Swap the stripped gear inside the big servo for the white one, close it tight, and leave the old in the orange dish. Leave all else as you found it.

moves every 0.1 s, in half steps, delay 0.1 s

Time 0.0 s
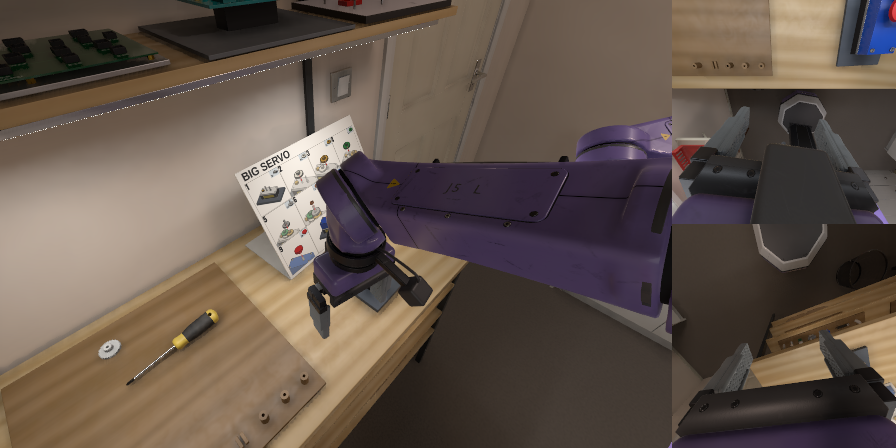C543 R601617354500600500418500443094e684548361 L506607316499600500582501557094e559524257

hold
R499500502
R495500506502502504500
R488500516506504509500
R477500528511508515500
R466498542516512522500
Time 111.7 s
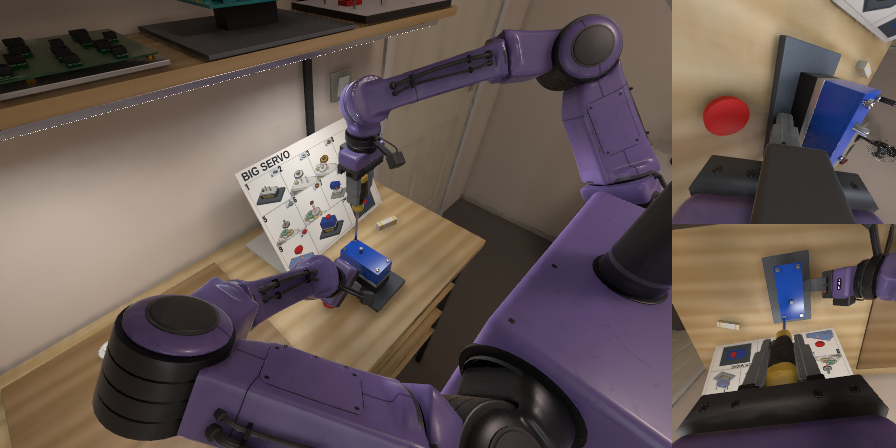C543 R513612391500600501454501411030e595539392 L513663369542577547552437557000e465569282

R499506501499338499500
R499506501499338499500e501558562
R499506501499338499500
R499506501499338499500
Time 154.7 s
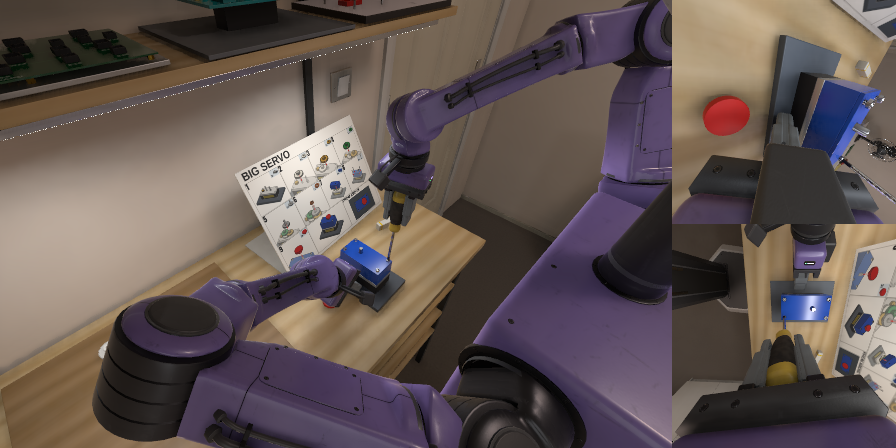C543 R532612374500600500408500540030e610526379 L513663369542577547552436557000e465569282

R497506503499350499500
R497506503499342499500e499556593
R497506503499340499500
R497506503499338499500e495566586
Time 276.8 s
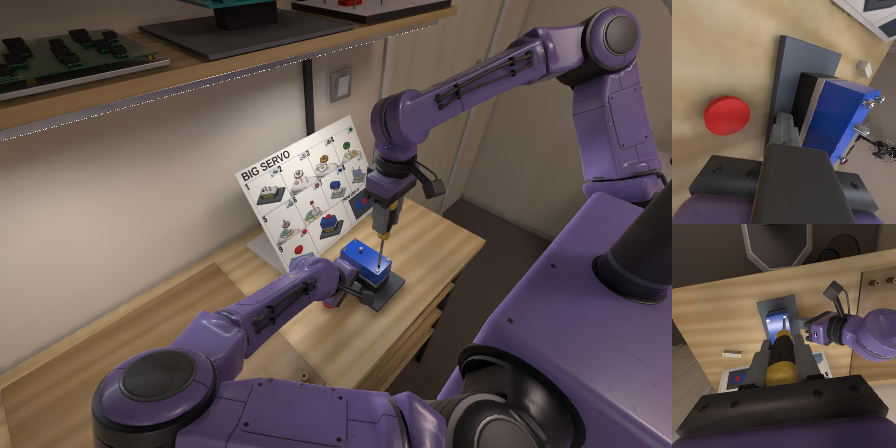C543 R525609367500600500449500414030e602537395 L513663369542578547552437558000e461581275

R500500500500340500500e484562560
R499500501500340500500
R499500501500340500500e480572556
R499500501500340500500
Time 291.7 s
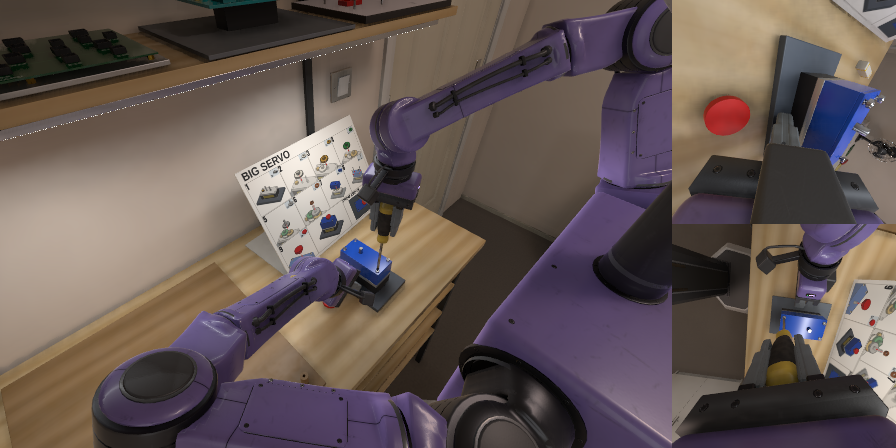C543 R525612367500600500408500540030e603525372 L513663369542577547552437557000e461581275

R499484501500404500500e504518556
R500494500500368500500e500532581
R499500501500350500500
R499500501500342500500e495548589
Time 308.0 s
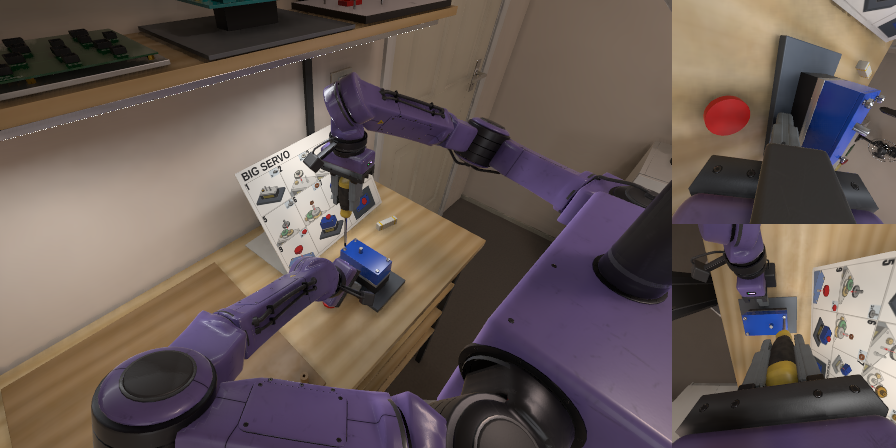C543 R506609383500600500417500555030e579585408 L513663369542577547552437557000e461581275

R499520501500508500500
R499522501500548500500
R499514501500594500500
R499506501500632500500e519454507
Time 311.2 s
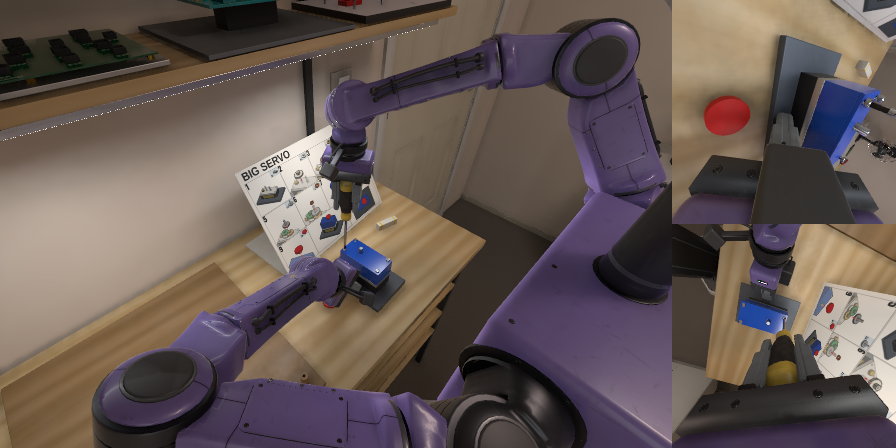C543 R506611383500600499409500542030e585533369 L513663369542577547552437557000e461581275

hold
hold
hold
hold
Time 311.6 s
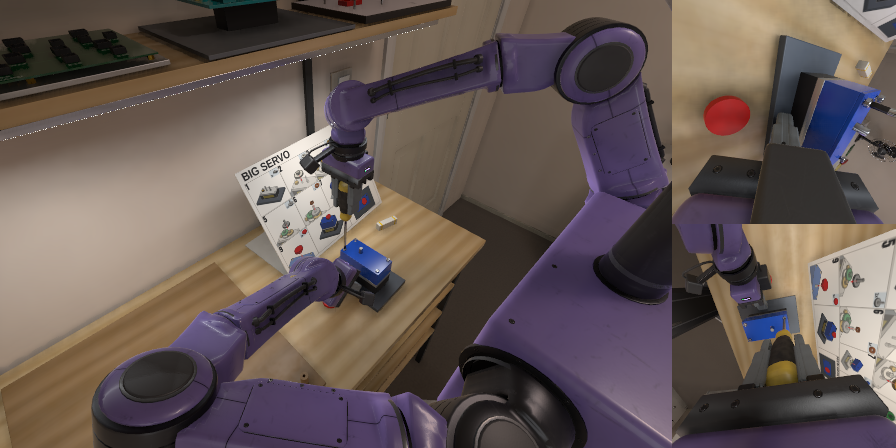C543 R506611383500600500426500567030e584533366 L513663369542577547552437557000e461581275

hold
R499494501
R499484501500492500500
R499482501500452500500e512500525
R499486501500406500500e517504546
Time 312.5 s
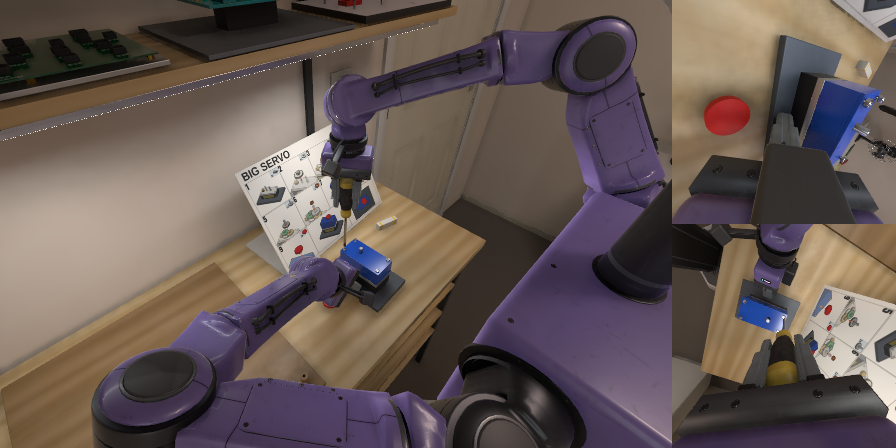C543 R506609383500600500400500495030e587534376 L513663369542577547552437558000e461581275

R499500501500340500500e507532571
R499500501500340500500
R499500501499340499500
R499500501500340500500e503544564
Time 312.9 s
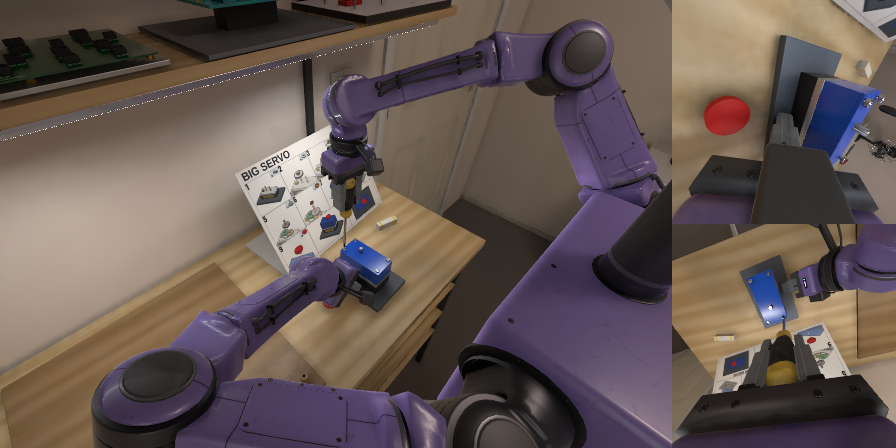C543 R506609383500600500438500422030e588539387 L513663369542577547552437557000e461581275

R500500500500340500500
R499500501500340500500
R499500501500340500500e498554554
R499500501500338500500
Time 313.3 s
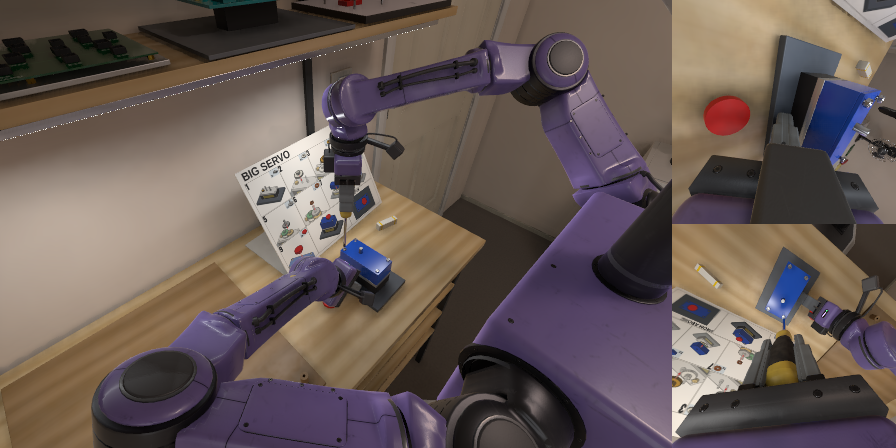C543 R506609383500600500519500402030e588546395 L513663369542577547552437557000e461581275

R499500501500340500500
R499500501500340500500e494558544
R499502501500340500500
R500502503500340500500
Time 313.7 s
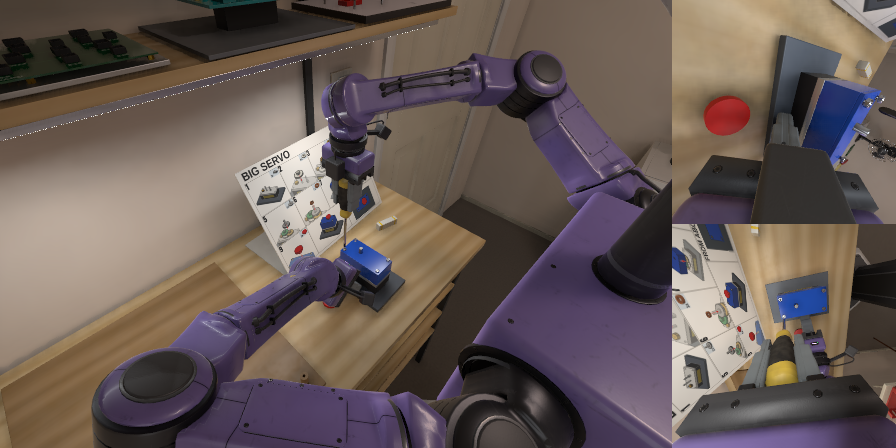C543 R506609383500600500587500450030e587555402 L513663369542577547552437557000e461581275

R500502503500340500500e489564531
R500500500500340500500
R500500500500338500500
R499500501499338499500e485564519
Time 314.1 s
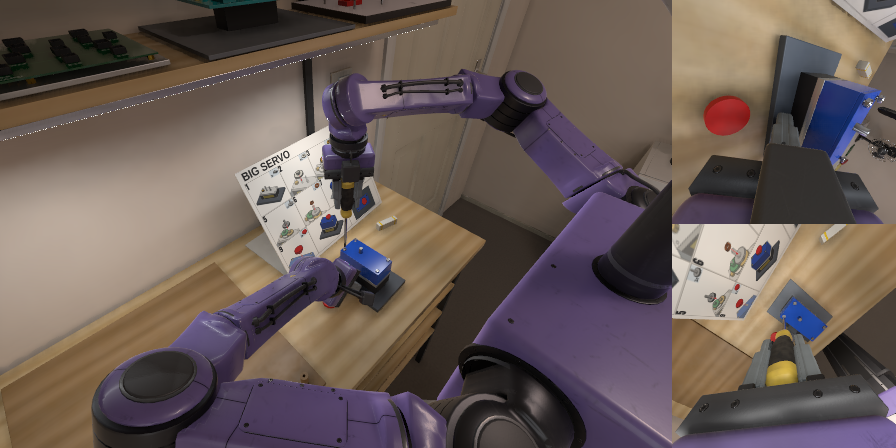C543 R506609383500600500595500533030e586564407 L513663369542577547552437557000e461581275

R499502501499338499500
R499502501499340499500e480568512
R499502501499340501500
R499500501499340501500
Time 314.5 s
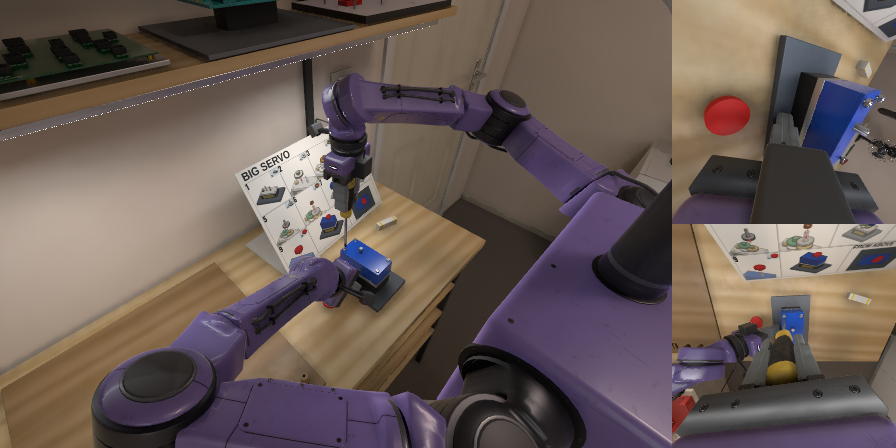C543 R506609383501600500537500593030e583574409 L513663369542577547552437557000e461581275

R499500501499340501500
R499500501500340500500
R499502501500340500500
R499500501500348500500
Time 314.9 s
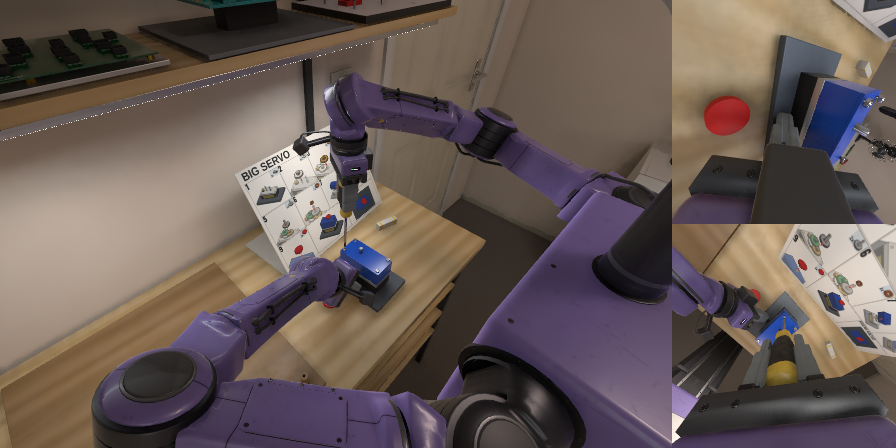C543 R506609383500600500454500589030e581582409 L513663369542577547552437557000e461581275

R499500501500386500500
hold
hold
hold
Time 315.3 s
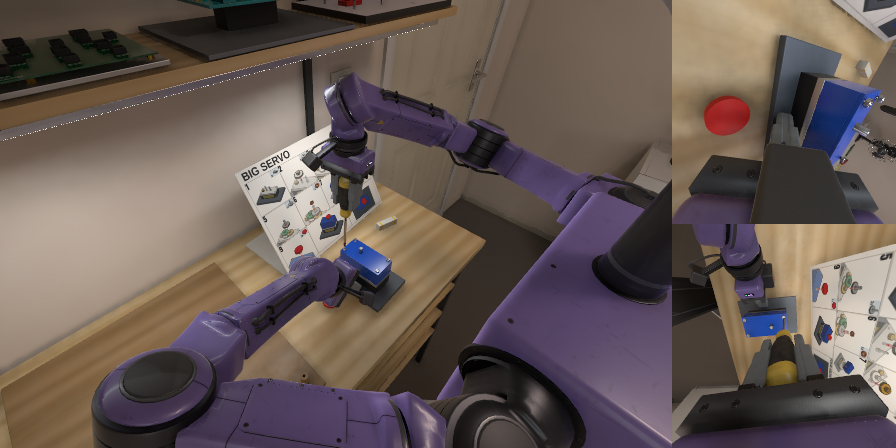C543 R506609383500600500418500557030e579586408 L513663369542577547552437557000e461581275

hold
R500502500500498500500
hold
hold
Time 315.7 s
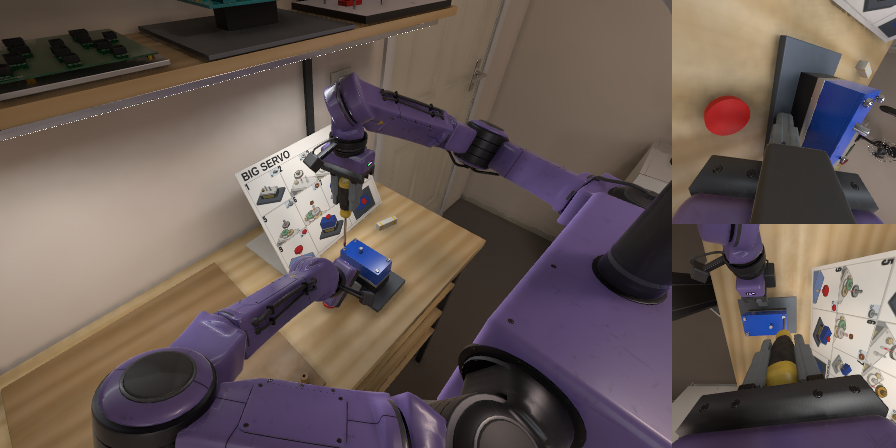C543 R506609383500600500417500555030e579587408 L513663369542577547552437557000e461581275

R500510503
R500520503500508500500
R500520503500548500500
R499514501500594500500e514480508
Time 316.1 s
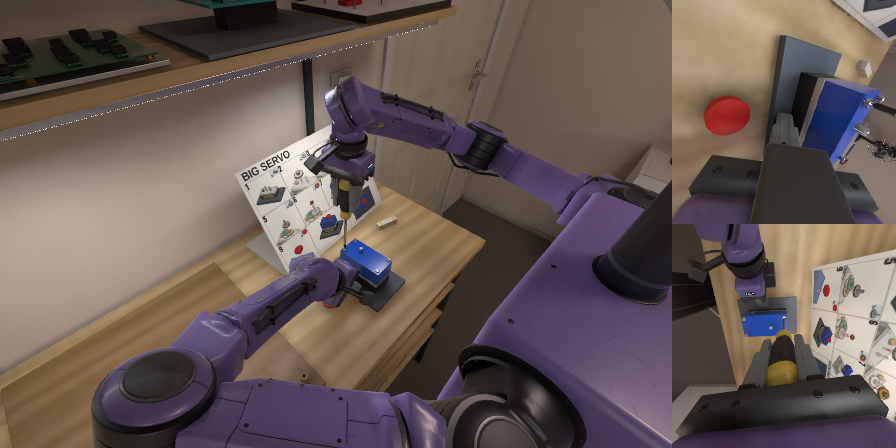C543 R506611383500600500420500560030e579588409 L513663369542577547552437557000e461581275

R499508501500632500500e517462508
R499506501500650500500e519452507
R499506501499658499500
R499506501499660499500
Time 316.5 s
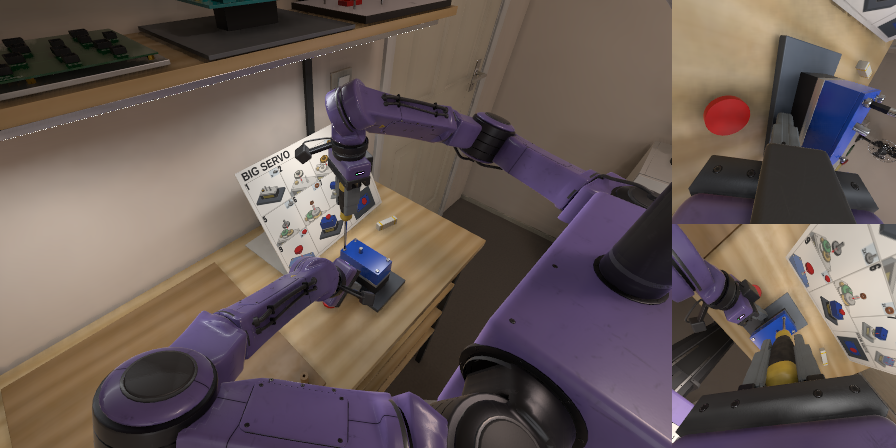C543 R506611383499600500480500598030e582581410 L513663369542577547552437557000e461581275

R499506501499662499500e520436497
R499506501499662499500
R499506501499662499500e514442488
R499506501499662499500
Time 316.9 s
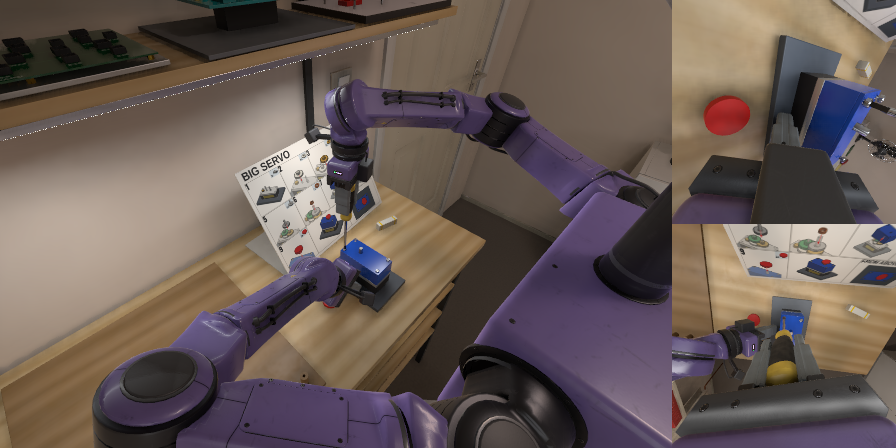C543 R506611383499600500561500579030e585570409 L513663369542577547552437557000e461581275

R499506501499662499500e511442483
R499506501499662499500
R499506501499662499500e509442476
R499506501499662499500
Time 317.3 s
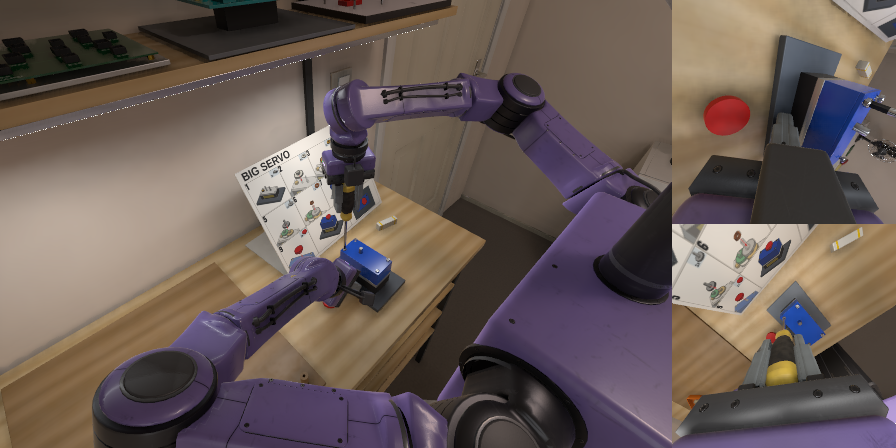C543 R506611383500600500600500506030e587561406 L513663369542577547552437557000e461581275

R499506501499662499500e508444469
R499506501499662499500
R499506501499662499500e506446462
R500506500500662500500
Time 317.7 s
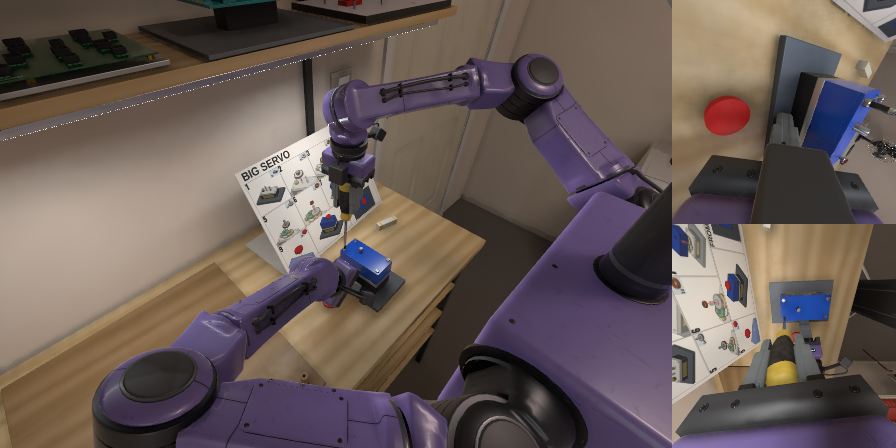C543 R506611383500600500570500428030e588552400 L513663369542577547552437557000e461581275

R500506500500662500500e503448453
R500506500500662500500
R499506501500662500500
R499506501499662499500e497456442
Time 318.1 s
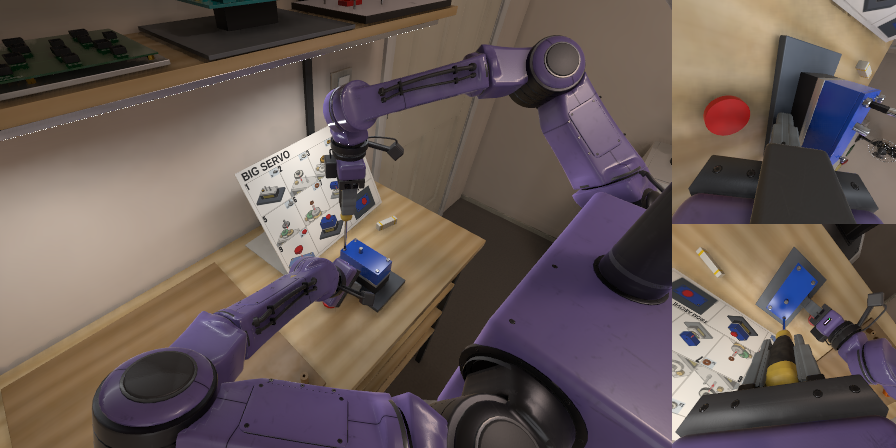C543 R506611383500600500491500400030e588544393 L513663369542577547552437557000e461581275

R499506501500662500500
R499506501500662500500
R499506501500662500500e491466434
R499506501500662500500
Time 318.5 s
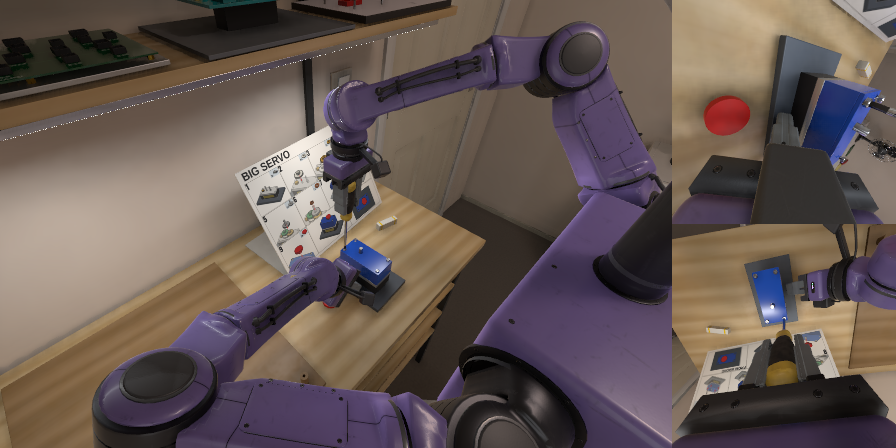C543 R506611383500600500419500441030e588537383 L513663369542577547552437557000e461581275

R499506501500662500500
R499506501501662499500
R499506501501662499500e483484431
R499506501501654499500e488490452
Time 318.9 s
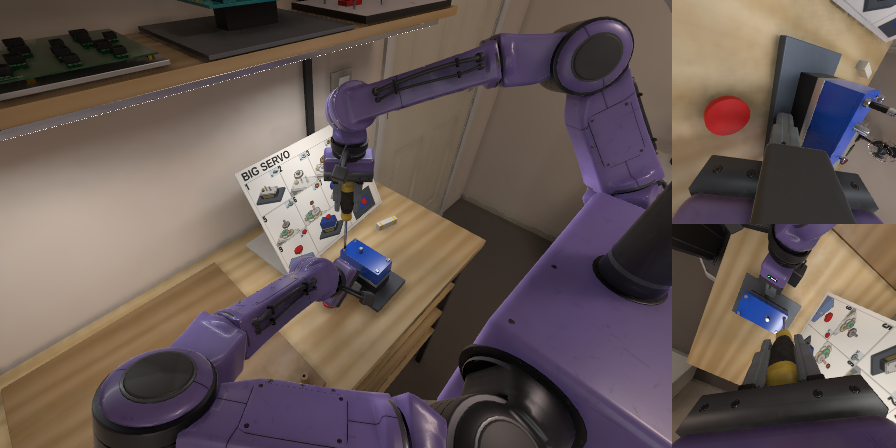C543 R506611383500600500403500523030e586533372 L513663369542577547552437557000e461581275

R499506501501614499500
hold
hold
R499506501501510499500
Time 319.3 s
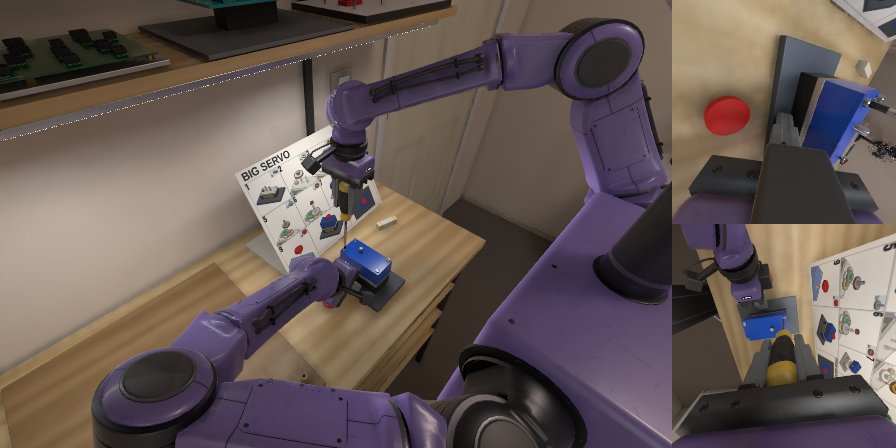C543 R506612383500600500425500566030e585533369 L513663369542577547552437557000e461581275

hold
hold
hold
R500494503
R500486503500492500500
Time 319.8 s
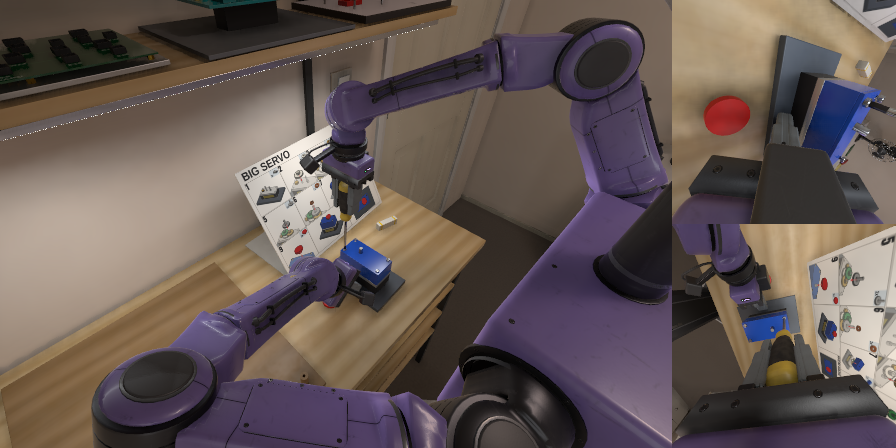C543 R506611383500600500426500568030e585533368 L513663369542577547552437557000e461581275

R500484503500452500500
R500486500500406500500e514506544
R500494500500366500500e513514562
R499498501500348500500
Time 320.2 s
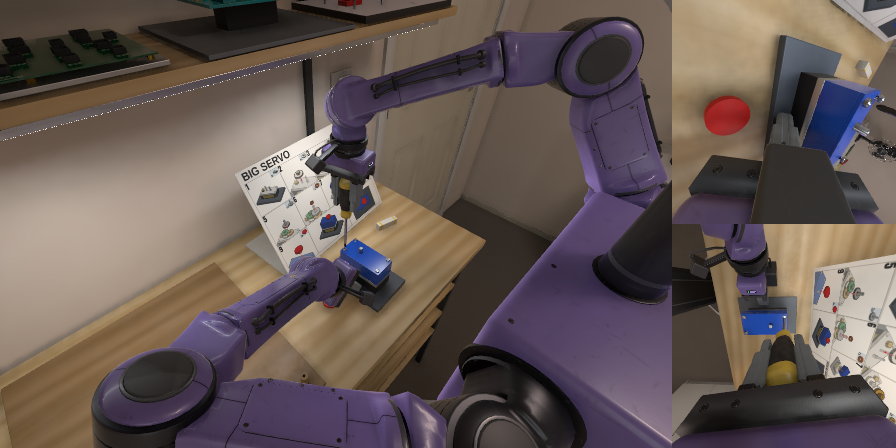C543 R506609383500600500407500536030e586533373 L513663369542577547552437557000e461581275

R499500501499342499500
R499500501499342499500e509530572
R499500501499342499500
R499500501499340501500
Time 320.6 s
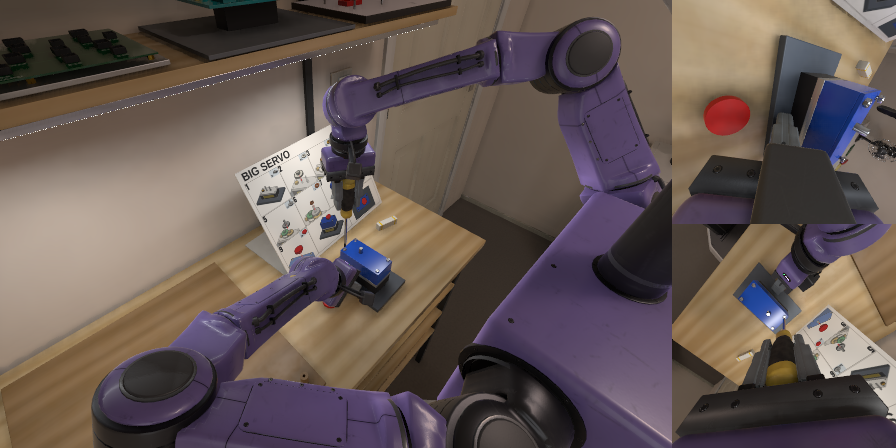C543 R506609383501600500411500454030e588537384 L513663369542577547552437557000e461581275

R499500501499340501500e506544566
R499500501499340501500
R499500501500340500500
R499500501500340500500e498552554
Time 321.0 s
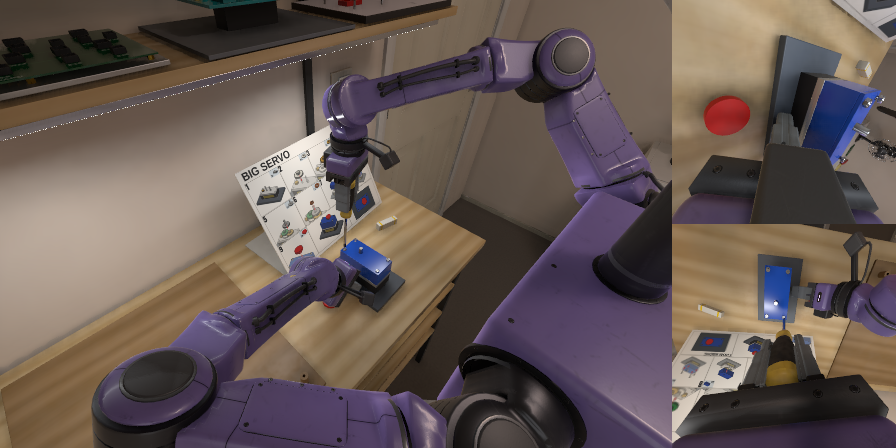C543 R506609383500600500476500403030e589544393 L513663369542577547552437557000e461581275

R499500501500340500500
R500500503500340500500e494558550
R500500503500340500500
R499502501500340500500e492560540
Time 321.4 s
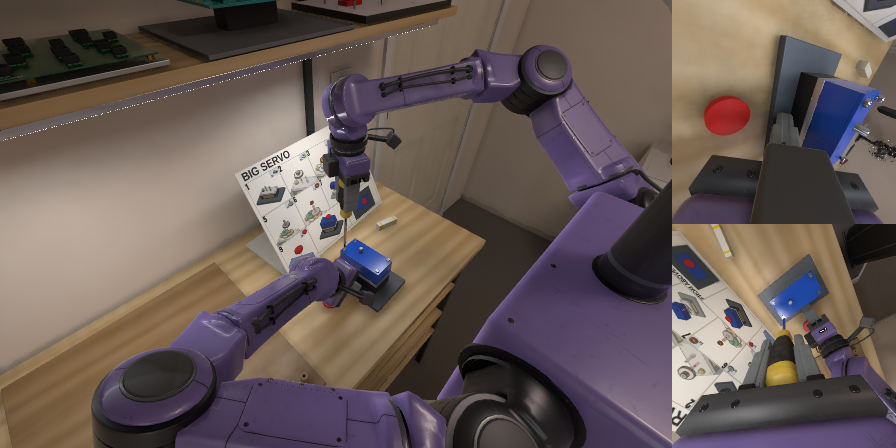C543 R506609383500600500558500418030e588552401 L513663369542577547552437558000e461581275

R499502501500340500500
R499502501500338500500e489564531
R499500501500340500500
R500500500500340500500e488566524
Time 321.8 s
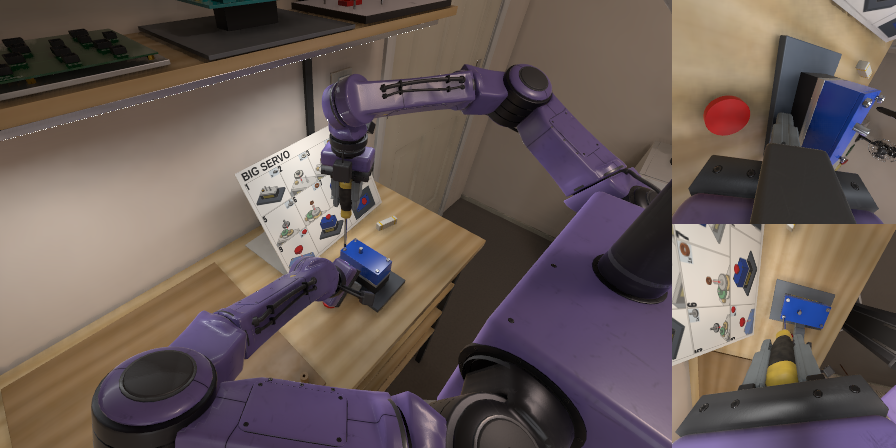C543 R506609383500600500600500491030e586562406 L513663369542577547552437557000e461581275

R499500501500340500500
R500500500499340499500
R499500501500340500500e485564513
R499500501500338500500
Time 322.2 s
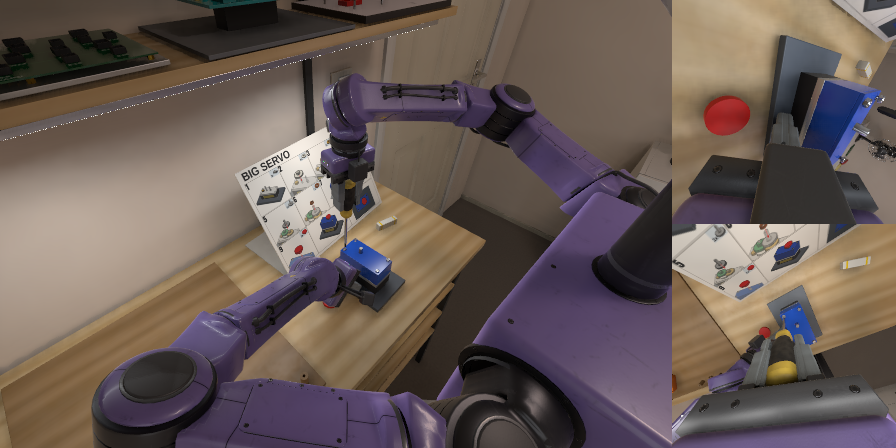C543 R506609383500600500572500569030e584571408 L513663369542577547552437557000e461581275

R499502501499338501500e482568507
R499502501499340499500
R499502501499340499500
R499500501500340500500e490534499
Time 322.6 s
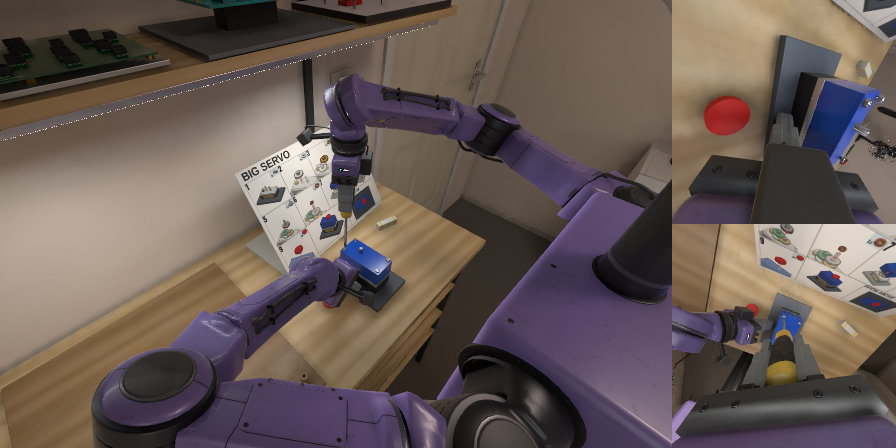C543 R506609383500600500495500600030e581580409 L513663369542577547552437558000e461581275

R500500500500340500500
R500500500500346500500
R500502500500386500500
hold
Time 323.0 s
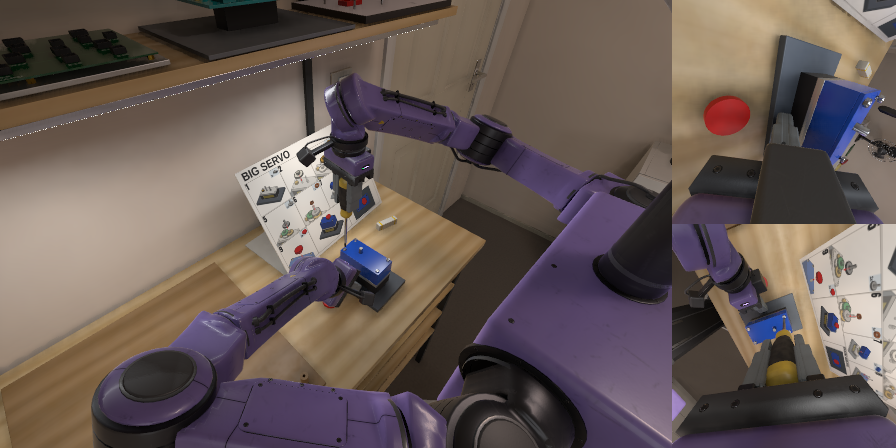C543 R506609383500600500424500566030e580585409 L513663369542577547552437557000e461581275

R499500501500472500500
R499500501
hold
hold
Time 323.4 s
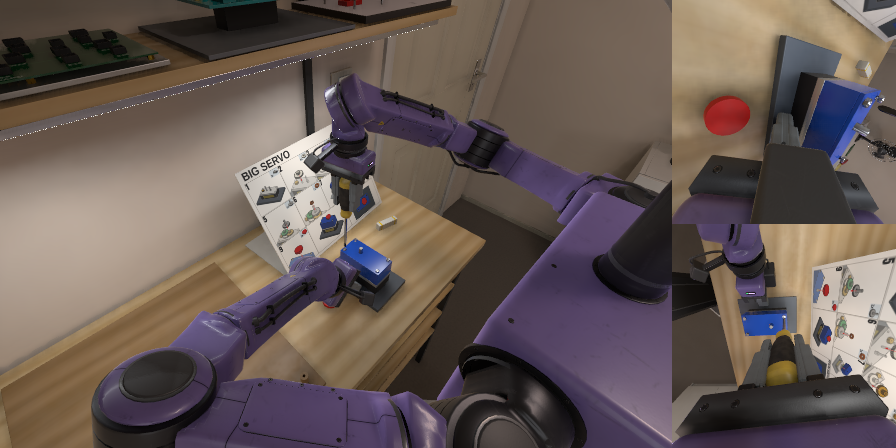C543 R506609383500600500417500556030e579586408 L513663369542577547552437557000e461581275

R499512501
R499520501500508500500
R500522500500546500500
R500514500500594500500e514480508
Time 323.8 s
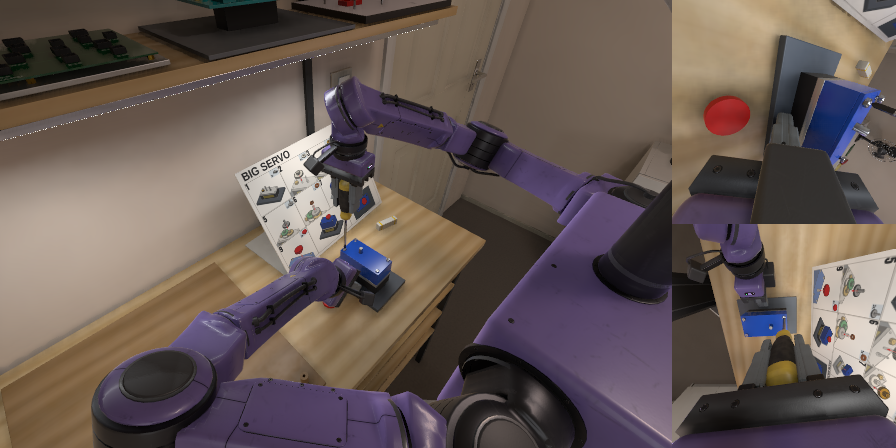C543 R506611383500600500420500560030e580587409 L513663369542577547552437557000e461581275

R500508503500632500500e517458508
R500506503499650499500e517448505
R497506503499658499500
R499506501499660499500e516438498
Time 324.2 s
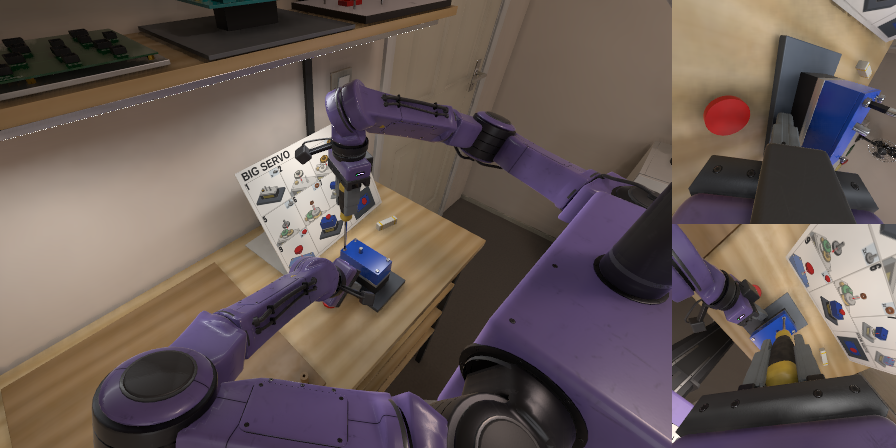C543 R506612383499600500480500598030e582580410 L513663369542577547552437557000e461581275

R499506501499662499500
R499506501499662499500e515440493
R499506501499662499500
R499506501499662499500e514440486
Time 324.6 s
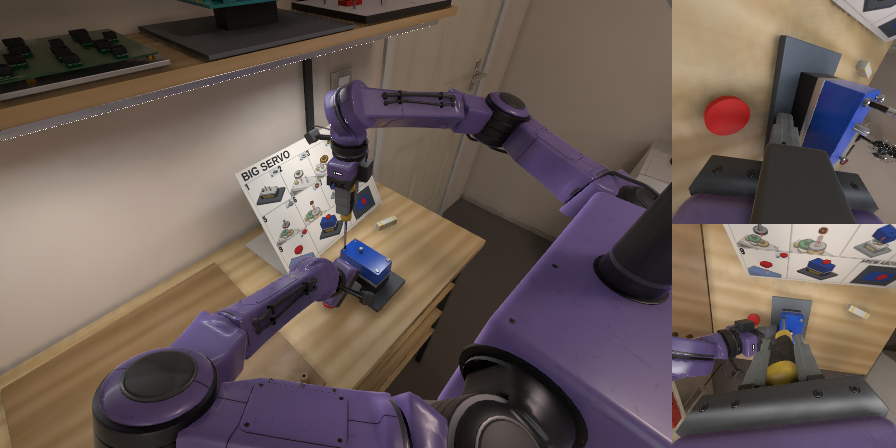C543 R506612383499600501561500580030e585570409 L513663369542577547552437557000e461581275

R499506501499662499500
R499506501499664499500e512442479
R499506501499662499500
R499506501499662499500
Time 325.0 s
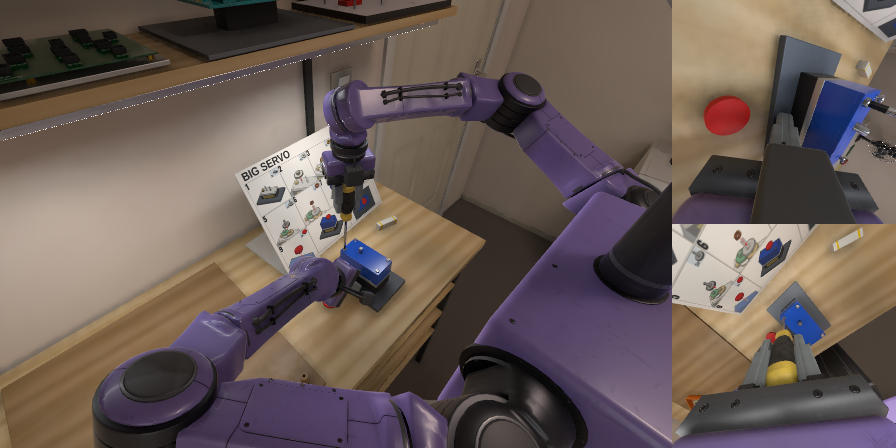C543 R506612383500600501600500506030e587561406 L513663369542577547552437557000e461581275

R499506501499662499500e509442467
R500506500499662499500
R500506500500662500500e506448462
R500506500500662500500
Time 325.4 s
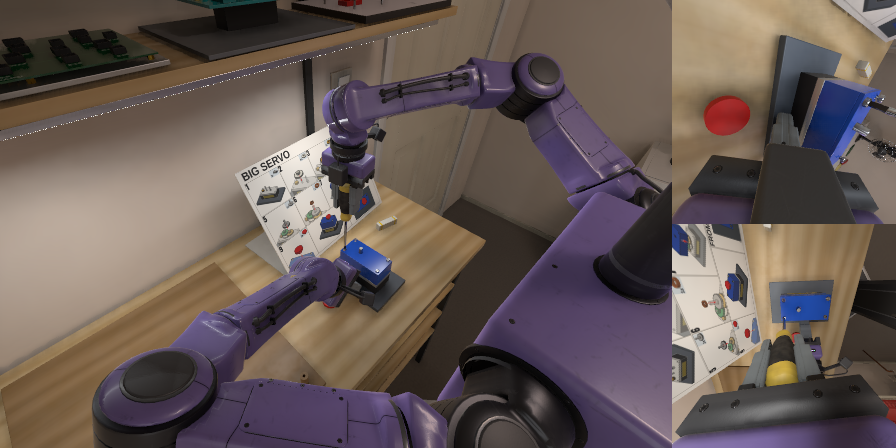C543 R506612383500600501570501429030e588551400 L513663369542577547552437557000e461581275

R499506501499664499500
R499506501497664500500e500450450
R499506501499662499500
R500506500500662500500
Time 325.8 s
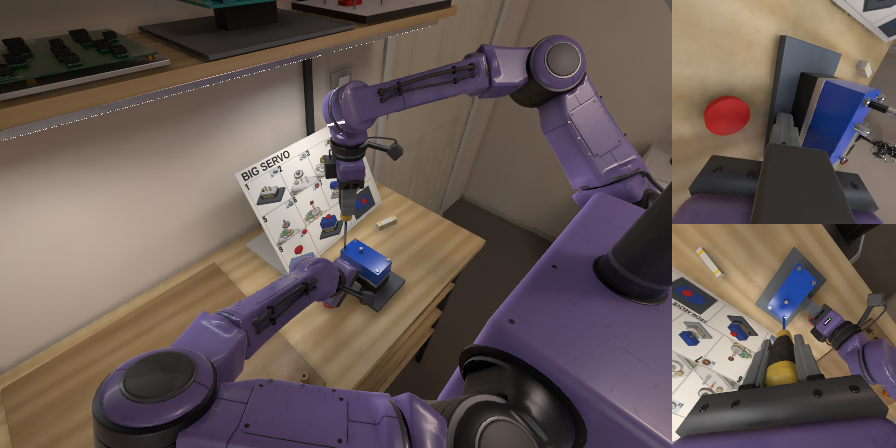C543 R506612383500600500491500400030e588543392 L513663369542577547552437557000e461581275

R500506500500662500500e494458439
R500506500500662500500
R499506501500662500500
R499506501500662500500e489472431
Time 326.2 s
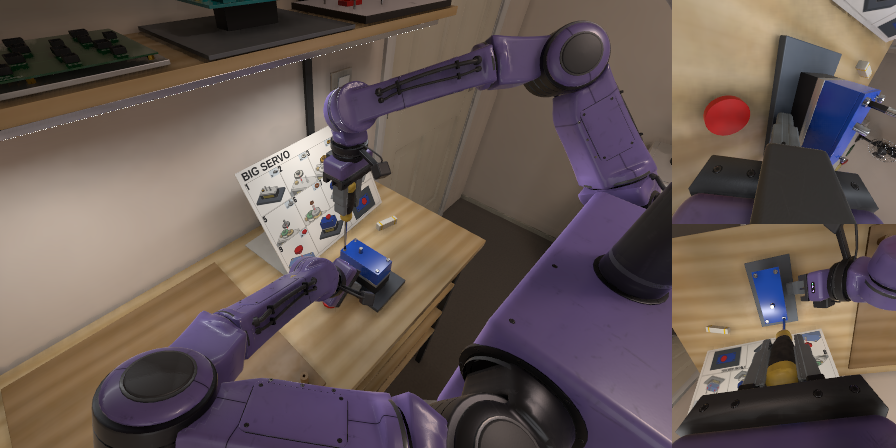C543 R506612383500600500419500441030e588537383 L513663369542577547552437557000e461581275

R499506501500662500500
R499506501500662500500
R499506501500662500500e486486442
R499506501500656500500e488492452
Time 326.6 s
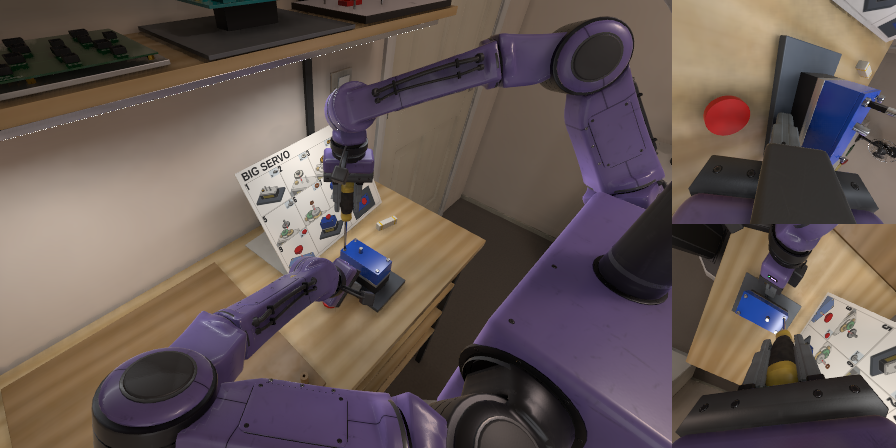C543 R506612383500600500403500522030e586533372 L513663369542577547552437557000e461581275

R499506501500616500500
hold
R499506501500530500500
hold
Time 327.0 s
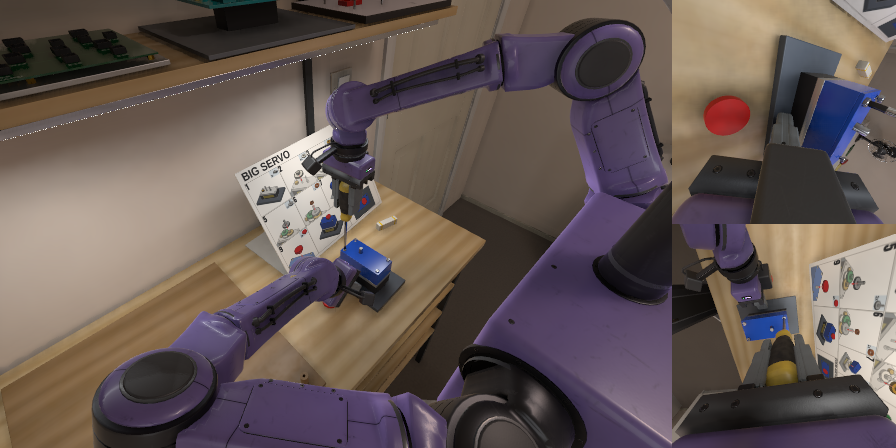C543 R506612383500600500425500566030e585533368 L513663369542577547552437557000e461581275

hold
hold
R499494501
R499486501500492500500
R499482501500452500500
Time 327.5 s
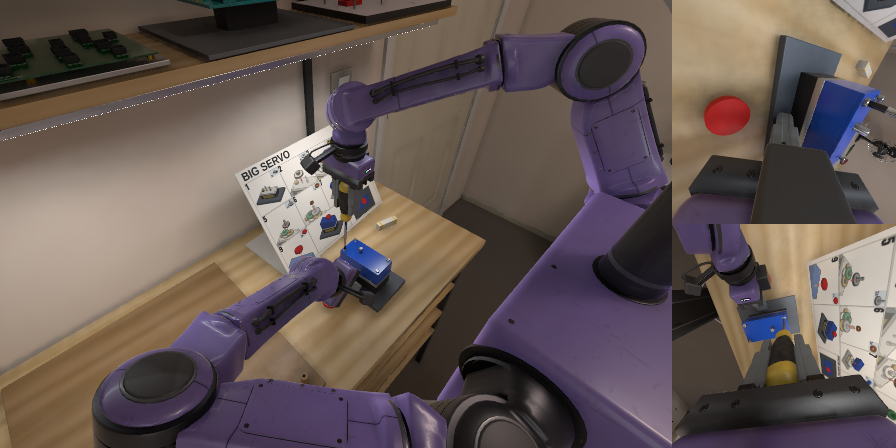C543 R506612383500600500426500567030e585533368 L513663369542577547552437557000e461581275

R499484501500406500500
R500494500499368499500e513514562
R500500503499350499500
R500500503499344499500
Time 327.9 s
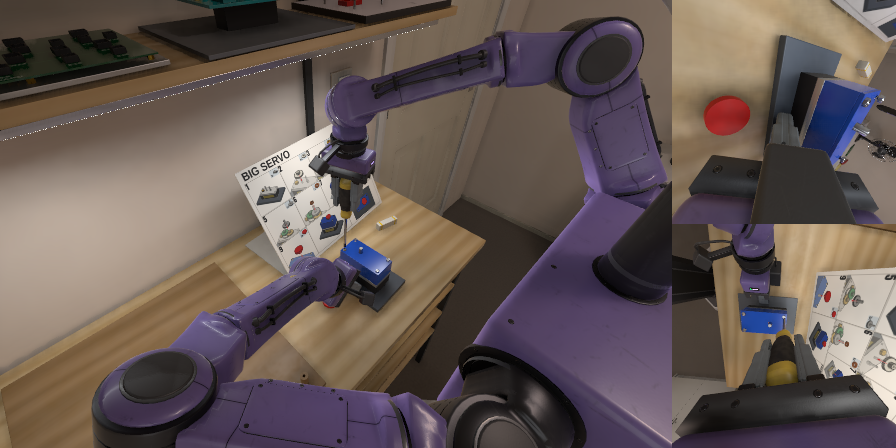C543 R506610383500600500403500526030e587534375 L513663369542577547552437557000e461581275

R500500503500340500500e510528573
R499500501500340500500
R499500501500340500500
R499500501500340500500e504542565
